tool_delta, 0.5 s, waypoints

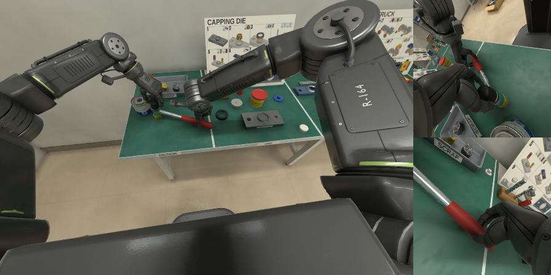R -27 455 384, -4 99 -17, 20 17 96, 20, tips 13 23 104, 19 55 105, 5 55 105, -8 36 47, -18 35 42. L -204 386 416, -14 98 11, -96 -16 24, 28, tips 13 -11 105, 12 -66 105, 5 -36 60, -8 -34 51, -18 -34 47. Base. Camera 487, 0 84 55, 100 0 0

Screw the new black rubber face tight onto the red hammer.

R500500501500500500485t503520493i499489496m500492497r500499500l500500500 L499500500499500450499t500500500i500500500m500500502r500501504l501501503 B500500500
